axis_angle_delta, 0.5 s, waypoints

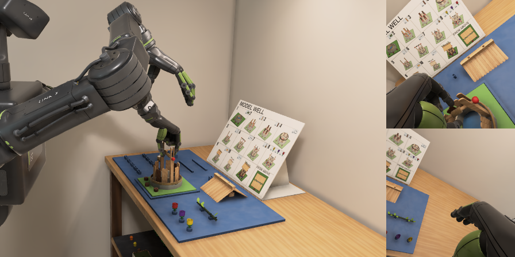R 426 9 393, 0 0 -100, 100 0 0, 96, tips 15 -12 123, 21 106 124, 4 106 125, -13 107 122, -28 104 102. L 470 332 140, -1 0 -100, -96 -28 0, 14, tips 15 -27 125, 15 -67 126, 7 -44 74, -10 -40 66, -21 -39 60. Base. Camera 330 -1023 601, 16 95 -26, 99 -15 4

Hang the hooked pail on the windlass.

right position: 0.0 0.0 0.1; rotation: 0.77 -0.62 -0.14 0.1; thumb: 0.0 0.0 0.0
left position: 0.0 -0.1 2.2; rotation: 0.03 -0.12 0.99 0.6; thumb: 0.0 0.0 0.0; index: 0.0 0.1 0.0; middle: 0.0 0.0 0.0; ring: 0.0 0.0 0.0; little: 0.0 0.0 0.0
base: 0.0 0.0 0.0
